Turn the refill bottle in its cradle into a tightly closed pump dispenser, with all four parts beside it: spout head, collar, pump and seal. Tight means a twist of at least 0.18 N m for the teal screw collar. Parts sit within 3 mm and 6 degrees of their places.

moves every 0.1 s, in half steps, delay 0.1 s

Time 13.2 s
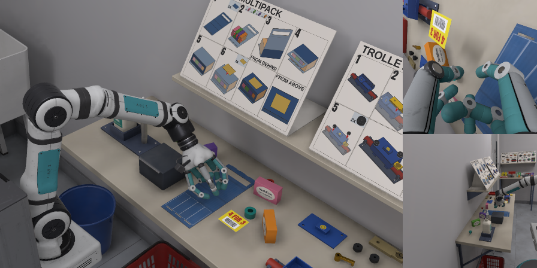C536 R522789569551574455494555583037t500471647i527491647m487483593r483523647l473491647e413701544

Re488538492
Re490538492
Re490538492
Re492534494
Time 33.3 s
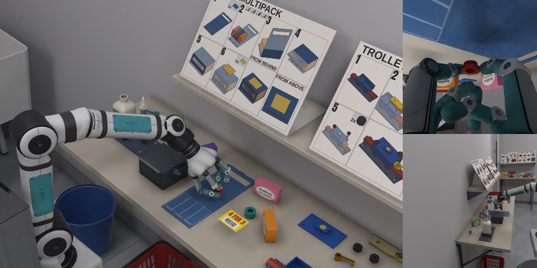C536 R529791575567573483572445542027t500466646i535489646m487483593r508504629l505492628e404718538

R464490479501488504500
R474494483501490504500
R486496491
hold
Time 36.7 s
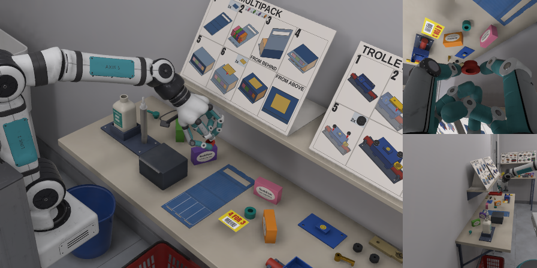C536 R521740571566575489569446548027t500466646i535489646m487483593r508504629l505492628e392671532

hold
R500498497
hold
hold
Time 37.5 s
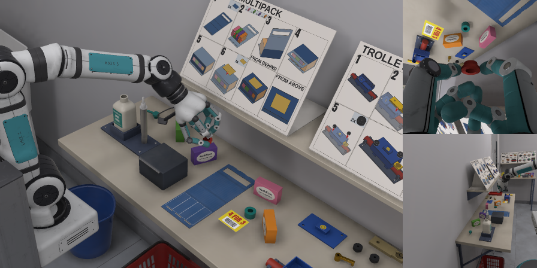C536 R519741573566574487570446547027t500466646i535489646m487483593r508504629l505492628e392669531

R444520557501512504500
R442520558501512504500
R443520560501512504500
R445520558501512504500
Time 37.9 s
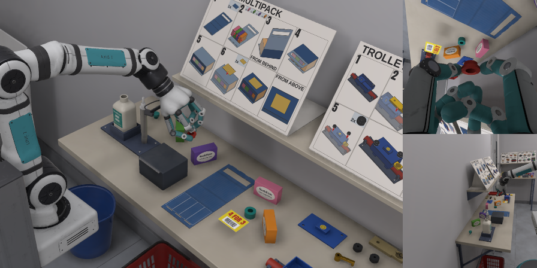C536 R506745586562576482575448540027t500466646i535489646m487483593r508504629l505492628e395669531

R444516557501508504500
R444510557501506504500
R441506557501500501500
R441502557501496501500
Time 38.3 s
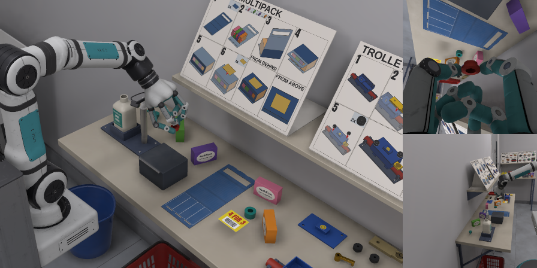C536 R494749599559578478579449534027t500466646i535489646m487483593r508504629l505492628e400669534

R439500555501494501500
R439500555501494501500
R439500555500494503500
R441500557500494503500
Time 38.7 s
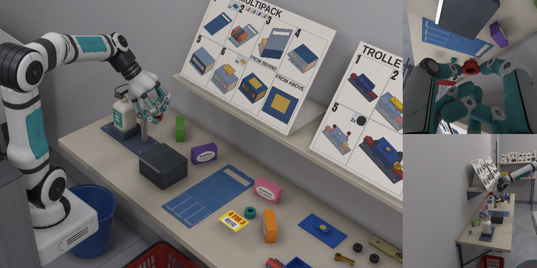C536 R480749612560578481578449537027t500466646i535489646m487483593r508504629l505492628e402669536

R441498557501494501500
R439498555501494501500
R441502554501494501500
R445504555501494501500
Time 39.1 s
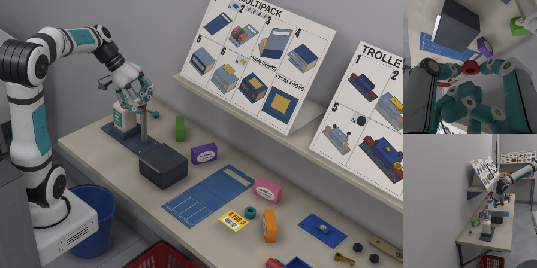C536 R467749625560578483577450540027t500466646i535489646m487483593r508504629l505492628e403669542

R451506559500488503500
R456508562501480504500
R463512566501474504500
R467516568501470504500
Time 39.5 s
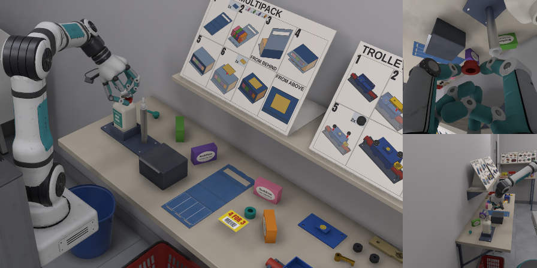C536 R455751638560579489573451547027t500466646i535489646m487483593r508504629l505492628e404669549

R467516568501470504500
R469516564501470504500
R474512551501476504500
R481508536501482504500
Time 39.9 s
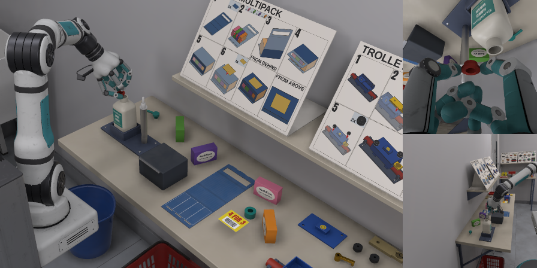C536 R448755654559581502563453562027t500466646i535489646m487483593r508504629l505492628e404671557

R492502518
hold
R500498497
hold
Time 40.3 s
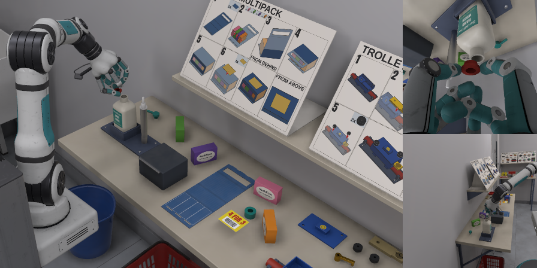C536 R446756660557582507558454567027t500466646i535489646m487483593r508504629l505492628e404671559

hold
hold
R502498496
R503498494
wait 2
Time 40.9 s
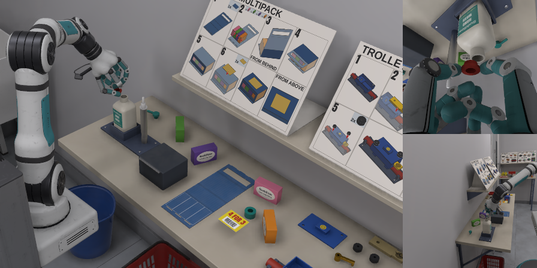C536 R446756659557582507558454567027t500466646i535489646m487483593r508504629l505492628e404671559

hold
R503500500500500503500
R508502503500498506500
R514506506500498508500
R514510509499500511500
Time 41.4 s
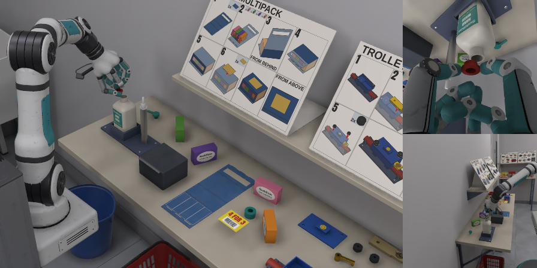C536 R447757660555584507559456567027t500466646i535489646m487483593r508504629l505492628e404671559

R515512511499502511500
R517512509498500510500
R511510506
R507508502
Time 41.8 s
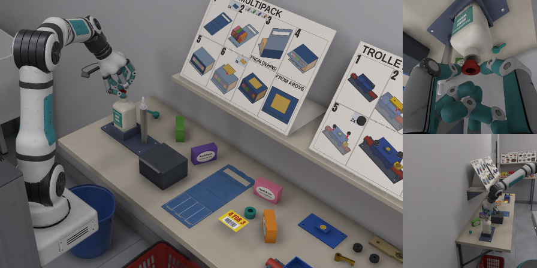C536 R450760663548588506563461568027t500466646i535489646m487483593r508504629l505492628e406673563

R501502499500500500500
hold
R500498497
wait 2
R501500499
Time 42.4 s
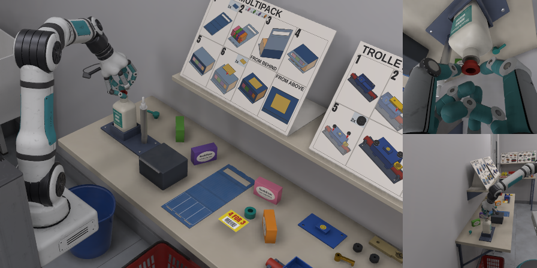C536 R451761663548588505563462568027t500466646i535489646m487483593r508504629l505492628e406673564

R500504500497500500500
R500504500
R499504499
R500504497
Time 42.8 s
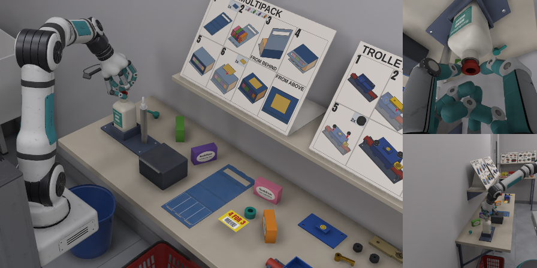C536 R451762664548588504563463568027t500466646i535489646m487483593r508504629l505492628e406673566

R502504496
R502502496
R500502497
hold
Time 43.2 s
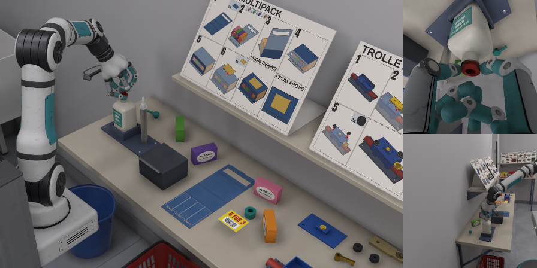C536 R451763664548588504563462568027t500466646i535489646m487483593r508504629l505492628e406674566

hold
hold
R500496497496500498500
R499496499492500497500
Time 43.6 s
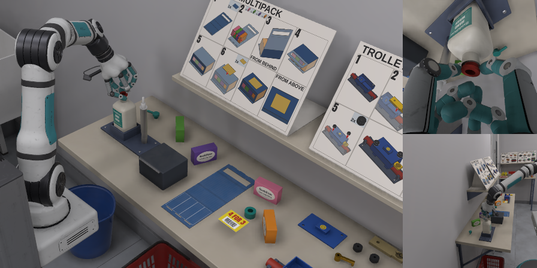C536 R451763664548588504563463569027t500466646i535489646m487483593r508504629l505492628e406674566

R499498501490500495500
R500498500487500495500
R500496500486500494500
R499496499488500492500
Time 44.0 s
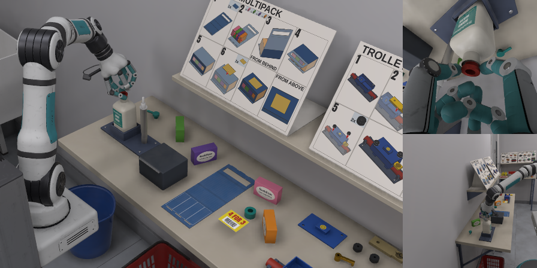C536 R451763664551586496561467572027t500466646i535489646m487483593r508504629l505492628e406675570

R499496499489500494500
R500498500490500495500
hold
R500500497
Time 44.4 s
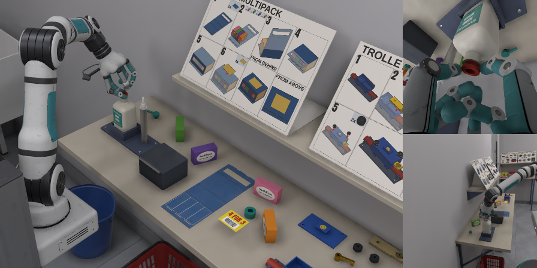C536 R450762665555583490560470574027t500466646i535489646m487483593r508504629l505492628e406677575

hold
hold
R500496494504500499500
R499494493510502496500i499500500
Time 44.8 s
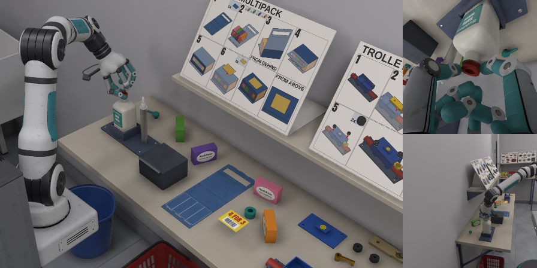C536 R450763664555583490560470574027t500466646i535489646m487483593r508504629l505492628e406677575

R498494491512502495500
R498496491510500496500
R500498492506500497500
hold
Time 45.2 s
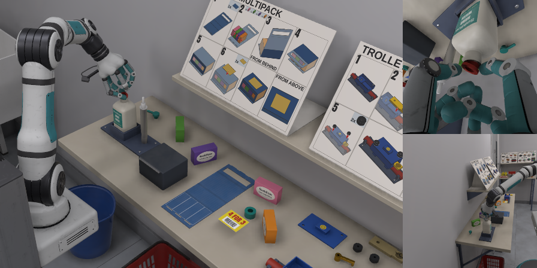C536 R450762663557582496559462571027t500466646i534489646m487483593r508504629l505492628e405675571

hold
hold
Rt500497499i502499500
hold
Rt500496500
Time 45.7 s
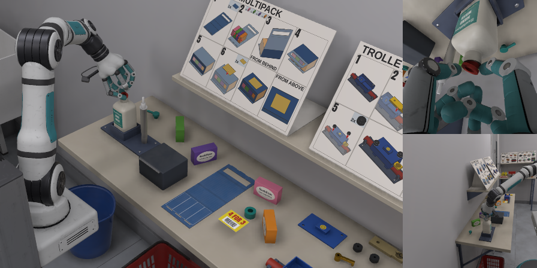C536 R450762663557582496559462571028t500465646i535489646m487483593r508504629l505492628e405675571

Rt500496500
Ri502499499
Rt500498500
Ri503499500
Ri502499501
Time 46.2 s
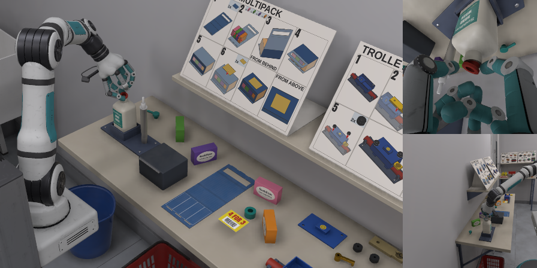C536 R450762663557582496559462571031t500460646i537488645m487483593r508504629l505492628e405675571

Ri500500501
hold
Ri500500501
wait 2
R499496496503500500500
R496494496506500503500
R492492494508500503500
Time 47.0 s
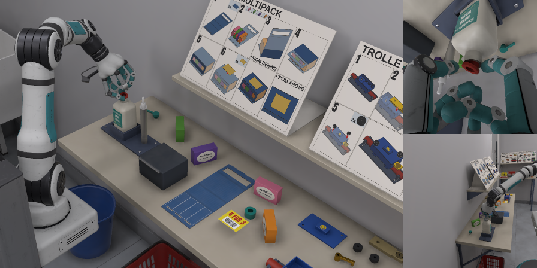C536 R450762663557582497559461571031t500460646i539488647m487483593r508504629l505492628e405675570

R492492494510500502500
R490492492511500503500
R490492492510500505500
R492494491508500503500
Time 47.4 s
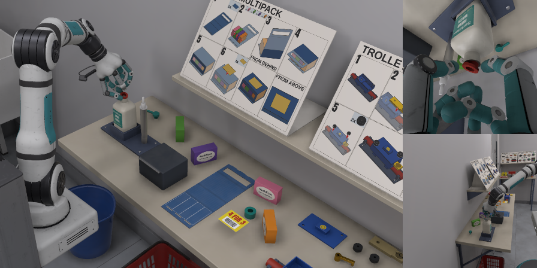C536 R448760663555583503560458568031t500460646i539488647m487483593r508504629l505492628e405673566

R495496494506500503500
R499496496
hold
hold
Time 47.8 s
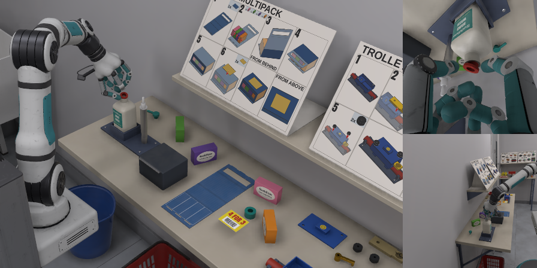C536 R447760662554584505561457566031t500460646i539488647m487483593r508504629l505492628e405673563

R499498496
hold
R500498497
Rt500501501i498500500
hold
Rt500501501
Rt500501501i498501500
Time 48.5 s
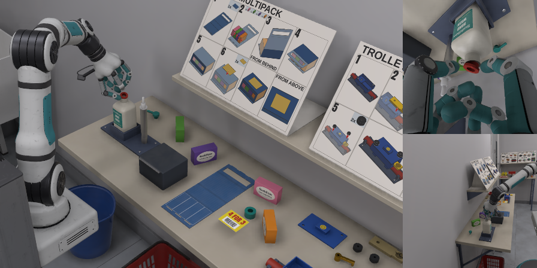C536 R447760662554584505561457566030t500461647i537488647m487483593r508504629l505492628e405672563

Rt500501501
Rt500501501
Rt500501501i498500500
Rt500501501
Rt500501501
Rt500501501i498501500
Rt500501501
Rt500502500
Rt500503500i498501500
